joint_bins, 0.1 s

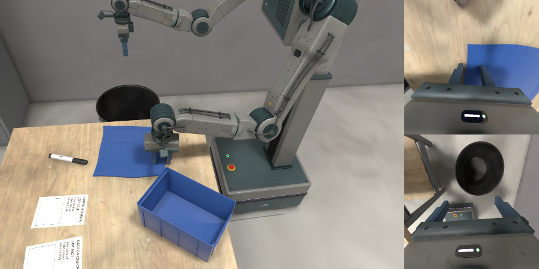R joints 45 0 64 0 -109 0, 724 -240 902, 0 0 -100, 0 -100 0, 110. L joints 25 18 82 17 -105 81, 611 385 819, 3 -1 -100, 99 -11 3, 40. Torso joints 792. Camera 647 1048 1660, -17 -67 -73, -98 17 8

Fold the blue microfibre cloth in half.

128 128 128 128 128 128 255 128 128 127 128 129 128 72 128
